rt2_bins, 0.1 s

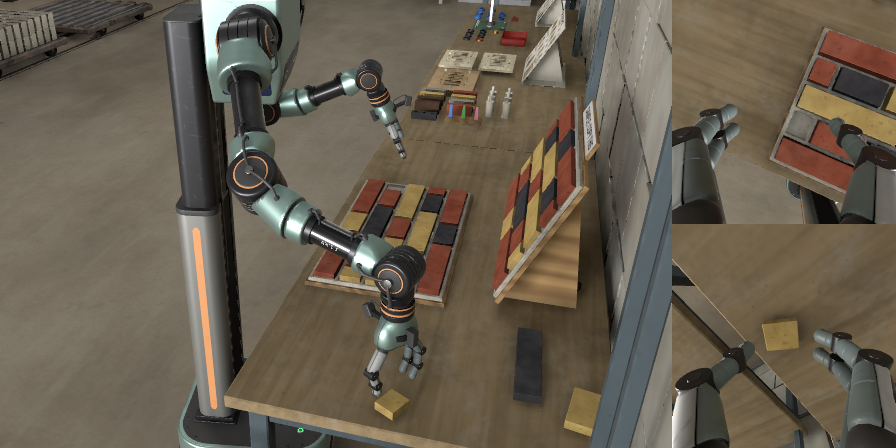R 400 -643 926, -1 1 -100, 67 74 0, 65, tips 0 -41 145, 12 41 146, -12 41 146. L 400 289 1010, 39 14 -91, 16 -98 -8, 102, tips 0 60 146, 12 -59 147, -12 -59 147. Base. Camera 381 -1644 1791, -8 87 -48, 100 9 0

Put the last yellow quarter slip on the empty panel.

0 128 128 128 128 128 128 122 128 128 128 128 128 128 128 128 128 128 128 128 128 128 128 49 128 128 128 128 128 128 128 128 128 128 128 128
